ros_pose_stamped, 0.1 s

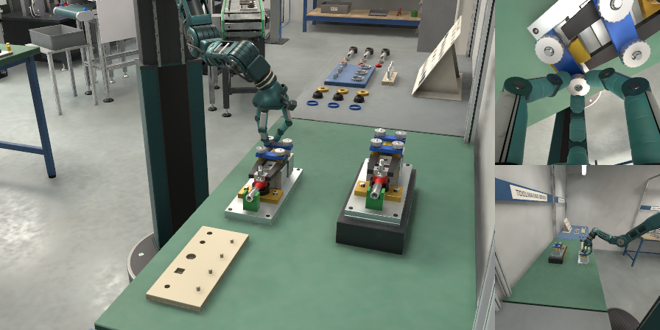R 568 114 128, -1 -1 -100, -27 -96 2, 20, tips 0 -18 151, 17 10 152, -16 9 152. Base. Camera 1832 -442 699, -84 33 -43, 37 93 -2
pose: {position: {x: 0.5676, y: 0.1144, z: 0.1276}, orientation: {x: 0.990, y: -0.137, z: -0.003, w: 0.007}}
gripper: {position: 0.0204}
thumb: {thumb_x: 0.0000, thumb_y: -0.0176, thumb_z: 0.1513}
index: {index_x: 0.0169, index_y: 0.0097, index_z: 0.1517}
middle: {middle_x: -0.0160, middle_y: 0.0092, middle_z: 0.1516}
base: {forward: 0.0000, left: 0.0000, turn_left: 0.000}

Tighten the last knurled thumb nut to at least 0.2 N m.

pose: {position: {x: 0.5702, y: 0.1153, z: 0.1295}, orientation: {x: 0.935, y: -0.356, z: 0.001, w: 0.004}}
gripper: {position: 0.0058}
thumb: {thumb_x: 0.0000, thumb_y: -0.0048, thumb_z: 0.1452}
index: {index_x: -0.0030, index_y: -0.0002, index_z: 0.1407}
middle: {middle_x: 0.0027, middle_y: -0.0006, middle_z: 0.1406}
